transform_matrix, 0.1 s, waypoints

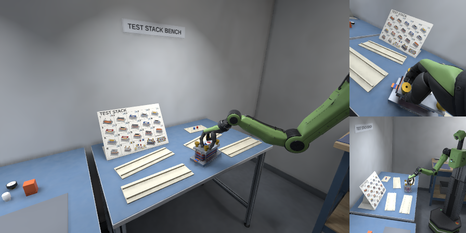R 634 -189 112, 13 24 -96, 89 -46 0, 27, tips 6 26 123, 24 67 125, 7 69 125, -10 43 57. Base. Camera 539 613 559, 32 -89 -32, -94 -34 1
matrix: 0.438 0.890 0.128 0.634 0.856 -0.456 0.243 -0.189 0.275 0.003 -0.962 0.112; gripper: 0.027; thumb: 0.006 0.026 0.123; index: 0.024 0.067 0.125; middle: 0.007 0.069 0.125; ring: -0.010 0.043 0.057
base: 0.000 0.000 0.000

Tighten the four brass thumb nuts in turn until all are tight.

matrix: 0.436 0.892 0.121 0.634 0.859 -0.452 0.239 -0.190 0.268 0.000 -0.964 0.112; gripper: 0.038; thumb: 0.013 0.020 0.124; index: 0.024 0.073 0.125; middle: 0.007 0.072 0.125; ring: -0.010 0.040 0.062
